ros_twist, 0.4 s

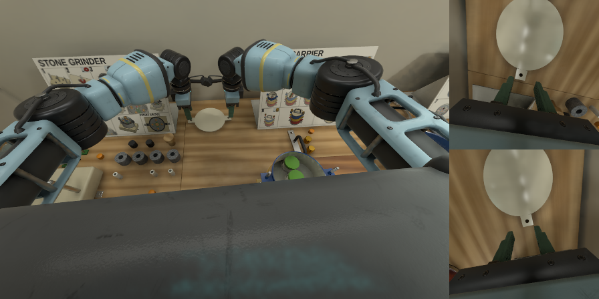R 619 -79 68, 0 0 -100, 100 -2 0, 42. L 623 98 70, 0 0 -100, -100 1 0, 43. Base. Head -6 60. Camera 152 -7 550, 49 -5 -87, -10 -99 0

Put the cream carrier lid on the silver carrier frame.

right_twist: {linear: {x: 0.009, y: 0.006, z: -0.022}, angular: {x: 0.00, y: 0.00, z: 0.00}}
right_gripper: {position: 0.042}
left_twist: {linear: {x: 0.008, y: 0.005, z: -0.023}, angular: {x: 0.00, y: 0.00, z: 0.00}}
left_gripper: {position: 0.043}
cmd_vel: {linear: {x: 0.000, y: 0.000}, angular: {z: 0.000}}
head: {pan: 0.00, tilt: 0.00}
